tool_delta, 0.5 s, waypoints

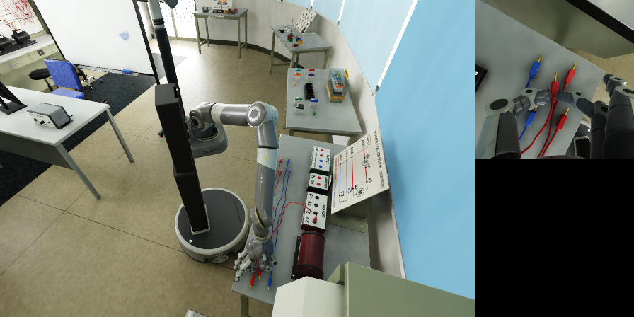R 64 1031 360, -4 92 -38, -99 -8 -10, 7, tips 0 -18 158, 30 98 175, 0 13 160, -30 96 176. Base. Camera 1062, -2 70 71, 100 3 0

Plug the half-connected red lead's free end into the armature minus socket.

R477479453500491505493t500506497i500498501m500489494r500499501 B500500500
